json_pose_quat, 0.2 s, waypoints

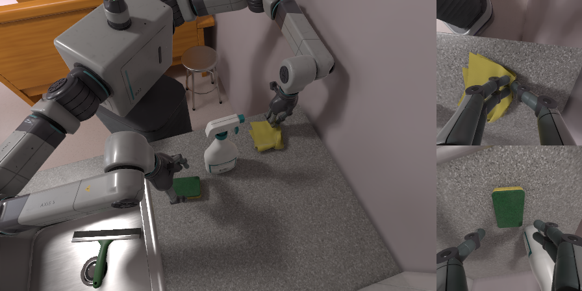R 475 -298 1002, 25 21 -95, -56 83 4, 81, tips 0 -50 145, 12 49 147, -12 48 147. L 637 66 950, 0 0 -100, 67 74 0, 0, tips 0 10 147, 12 -7 148, -12 -5 148. Camera 663 -423 1602, -23 41 -88, 88 47 -1
{"right": {"position": [0.475, -0.298, 1.002], "rotation": [0.151, -0.284, 0.944, 0.067], "gripper": 0.081, "thumb": [0.000, -0.050, 0.145], "index": [0.012, 0.049, 0.147], "middle": [-0.012, 0.048, 0.147]}, "left": {"position": [0.637, 0.066, 0.950], "rotation": [0.001, 0.359, 0.933, 0.001], "gripper": 0.000, "thumb": [0.000, 0.010, 0.147], "index": [0.012, -0.007, 0.148], "middle": [-0.012, -0.005, 0.148]}}

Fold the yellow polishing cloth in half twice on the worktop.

{"right": {"middle": [-0.012, 0.049, 0.147]}, "left": {"position": [0.637, 0.067, 0.945], "thumb": [0.000, -0.007, 0.139], "index": [0.012, 0.007, 0.141], "middle": [-0.012, 0.009, 0.141]}}
